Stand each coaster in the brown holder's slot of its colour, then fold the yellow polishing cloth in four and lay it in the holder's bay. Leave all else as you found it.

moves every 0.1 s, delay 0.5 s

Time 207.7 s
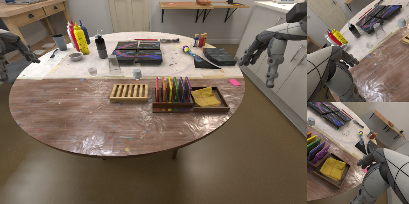C542 R573551340500600500500500600104t509490633i525612635m507612636r489612632e639502258 L391557356499600500492500400104t509510633i525391636m507388636r488387632e353517250 E505542

hold
hold
hold
hold
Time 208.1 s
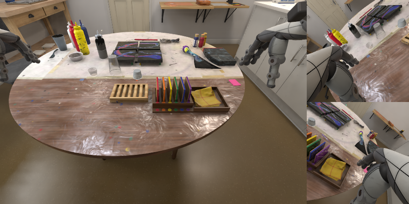C542 R573551340500600500500500600104t509490633i525611635m507612636r489612632e639502257 L391557356500600500492500400104t509510633i525391636m507388636r488387632e353517250 E505542

hold
hold
hold
hold
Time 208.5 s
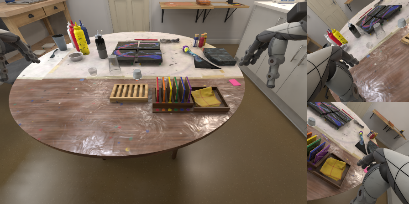C542 R573551340500600500500500600104t509490633i525611635m507612636r489612632e639502257 L391557356500600500492500400104t509510633i525391636m507388636r488387632e353517250 E505542

done
